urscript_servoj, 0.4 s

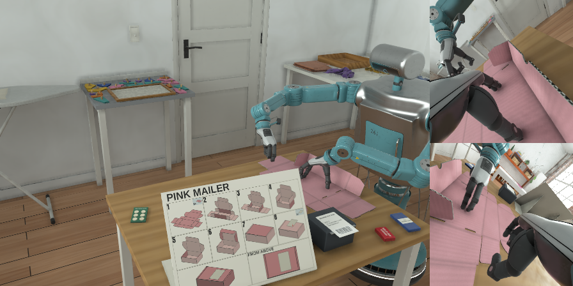R joints 103 32 -89 57 122 -58 -53, 688 -159 61, 4 11 -99, 38 92 12, 27, tips 16 18 106, 16 76 107, 6 43 74. L joints 81 22 -62 84 79 -69 -25, 581 14 15, 1 -2 -100, -22 97 -2, 96, tips 15 10 123, 21 -105 125, 4 -106 125. Torso joints 150. Base. Camera 1658 997 801, -47 -78 -41, -86 51 1
servoj([1.8006, 0.5553, -1.5458, 0.9932, 2.1253, -1.0148, -0.9256]) # right
rq_move(183) # right
set_thumb([0.016, 0.018, 0.106]) # right
set_index([0.016, 0.076, 0.107]) # right
set_middle([0.006, 0.043, 0.074]) # right
servoj([1.4119, 0.3769, -1.0852, 1.4727, 1.3787, -1.1960, -0.4295]) # left
rq_move(0) # left
set_thumb([0.015, 0.010, 0.123]) # left
set_index([0.021, -0.105, 0.125]) # left
set_middle([0.004, -0.106, 0.125]) # left
set_torso([0.150])
set_base([0.000, 0.000, 0.0000])

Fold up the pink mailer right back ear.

servoj([1.7194, 0.3399, -1.4666, 0.5331, 2.1767, -1.1741, -1.2619]) # right
rq_move(182) # right
servoj([1.4097, 0.3666, -1.0976, 1.4535, 1.3724, -1.2018, -0.4318]) # left
set_thumb([0.016, 0.008, 0.123]) # left
set_index([0.021, -0.106, 0.124]) # left
set_middle([0.004, -0.107, 0.126]) # left
set_base([0.000, 0.000, -0.0001])
